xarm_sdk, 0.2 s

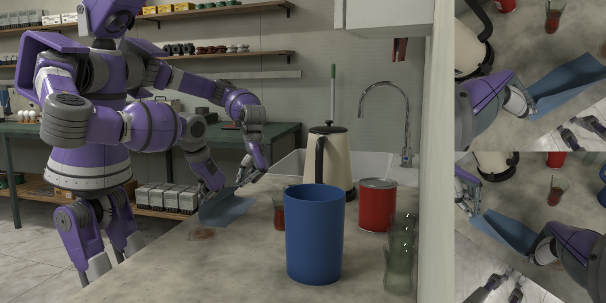R 359 -48 76, -55 30 -78, 84 17 -52, 0, tips 9 44 123, 17 50 125, 6 45 63, -10 43 55. L 386 164 53, -54 -20 -82, -84 9 53, 0, tips 15 -34 125, 17 -47 124, 6 -45 62, -10 -43 56. Camera 888 -1010 415, -42 89 -20, 91 42 -4
right.set_servo_cartesian([359.0, -48.0, 75.7, -146.3, -19.8, 88.5])
right.set_gripper_position(0)
right.move_thumb(9.0, 44.1, 123.3)
right.move_index(16.9, 49.7, 125.1)
right.move_middle(6.4, 44.9, 62.8)
right.move_ring(-10.0, 43.0, 55.5)
left.set_servo_cartesian([385.8, 163.9, 53.0, 146.9, -12.6, -88.2])
left.set_gripper_position(0)
left.move_thumb(15.0, -34.2, 125.3)
left.move_index(17.3, -46.9, 124.2)
left.move_middle(6.5, -45.2, 62.5)
left.move_ring(-10.0, -43.0, 55.6)

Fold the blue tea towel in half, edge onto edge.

right.set_servo_cartesian([347.0, -47.9, 70.8, -146.1, -19.9, 88.5])
right.set_gripper_position(4)
right.move_thumb(17.6, 65.5, 114.5)
right.move_index(21.7, 27.6, 114.1)
right.move_middle(6.4, 44.6, 62.6)
right.move_ring(-10.0, 42.2, 56.1)
left.set_servo_cartesian([380.8, 163.9, 56.0, 146.8, -12.7, -88.2])
left.move_thumb(17.8, -60.0, 115.2)
left.move_index(22.1, -26.0, 113.3)
left.move_middle(6.5, -44.9, 63.1)
left.move_ring(-9.9, -42.3, 56.1)
